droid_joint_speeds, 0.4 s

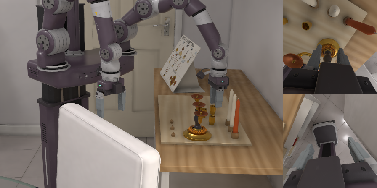R joints -14 12 34 119 0 15 14, 327 -123 196, 0 0 -100, 0 -100 0, 94. L joints 19 48 13 86 1 33 38, 488 336 157, 0 -1 -100, 84 -54 0, 44. Torso joints 809. Base. Camera 1423 -1092 751, -66 68 -32, 71 70 2

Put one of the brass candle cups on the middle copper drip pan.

[0.00, 0.00, 0.00, 0.00, 0.00, 0.00, 0.00, 0.00, 0.44, 0.12, 0.16, 0.05, 0.02, -0.33, 0.54, 0.53, 0.000, 0.000, 0.000, 0.000]
